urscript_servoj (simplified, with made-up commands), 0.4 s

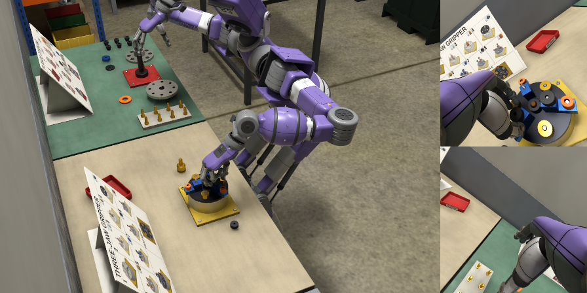R joints 132 47 -51 125 -94 116 -110, 422 -156 331, 0 0 -100, 100 0 0, 96, tips 15 -12 123, 21 106 124, 4 106 125, -13 107 122. L joints 142 100 -103 126 73 -65 30, 428 390 125, -1 1 -100, -100 -1 1, 32, tips 15 -23 124, 24 -70 125, 6 -70 125, -10 -41 63. Torso joints 357. Base. Camera 887 1447 1211, -32 -70 -64, -90 43 -2
right: servoj([2.3038, 0.8261, -0.8828, 2.1794, -1.6446, 2.0174, -1.9121])
right: rq_move(0)
right: set_thumb([0.015, -0.012, 0.123])
right: set_index([0.021, 0.106, 0.124])
right: set_middle([0.004, 0.106, 0.125])
right: set_ring([-0.013, 0.107, 0.122])
left: servoj([2.4702, 1.7426, -1.8024, 2.1991, 1.2825, -1.1361, 0.5171])
left: rq_move(169)
left: set_thumb([0.015, -0.023, 0.124])
left: set_index([0.024, -0.070, 0.125])
left: set_middle([0.006, -0.070, 0.125])
left: set_ring([-0.010, -0.041, 0.063])
set_torso([0.357])
set_base([0.000, 0.000, 0.0000])

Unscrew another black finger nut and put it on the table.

right: servoj([2.3038, 0.8258, -0.8836, 2.1788, -1.6457, 2.0174, -1.9130])
left: servoj([2.4252, 1.6501, -1.7905, 1.8444, 1.9773, -1.1557, -0.7163])
left: rq_move(171)
left: set_index([0.025, -0.070, 0.125])
left: set_ring([-0.010, -0.041, 0.066])
